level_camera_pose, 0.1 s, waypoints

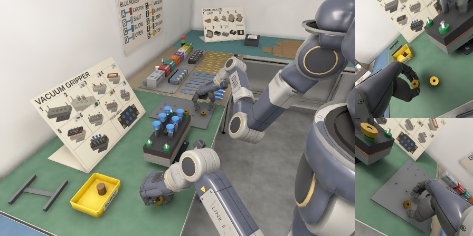R 125 557 885, 0 100 0, -95 0 30, 37, tips 15 21 124, 24 73 125, 6 72 125, -10 41 66, -21 39 59. L -51 563 391, 0 100 0, 93 0 -36, 18, tips 15 -30 124, 24 -62 125, 6 -63 125, -10 -42 56, -22 -42 51. Base. Camera 1411, 0 57 82, 100 0 0
R531639471500600500405500530037t500500500i500500500m500500500r500500500l500500500 L487641348500600500593500464018t500500500i500500500m500500500r500500500l500500500 B500500500

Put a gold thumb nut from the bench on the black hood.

R532639471500600500405500530037t499500500 L485636349500600500592500461003t502481494i499510497m499510496l501500501
